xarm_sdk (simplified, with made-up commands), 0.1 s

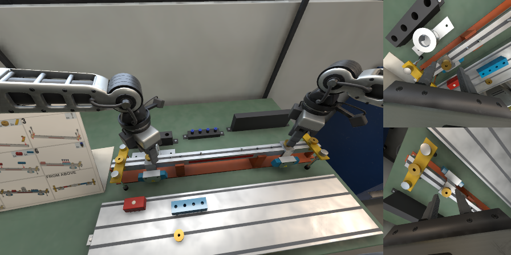R 386 -369 136, 0 0 -100, -79 62 0, 39. L 386 89 130, 0 0 -100, -77 -64 0, 51. Base. Head -7 46. Camera 120 -10 501, 69 -8 -72, -12 -99 0
right.set_servo_cartesian([386.0, -369.1, 136.5, -179.9, 0.0, -128.2])
right.set_gripper_position(299)
left.set_servo_cartesian([385.9, 88.9, 130.5, 179.8, 0.2, -50.1])
left.set_gripper_position(398)
base.move(0.0, 0.0, 0.0)
head.move(-7.0, 45.8)

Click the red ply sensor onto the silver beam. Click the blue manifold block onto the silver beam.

right.set_servo_cartesian([383.0, -360.7, 157.4, -179.9, 0.0, -113.7])
right.set_gripper_position(404)
left.set_servo_cartesian([375.4, 93.2, 135.5, 179.8, 0.2, -36.6])
left.set_gripper_position(400)
base.move(-0.2, 0.0, 0.0)
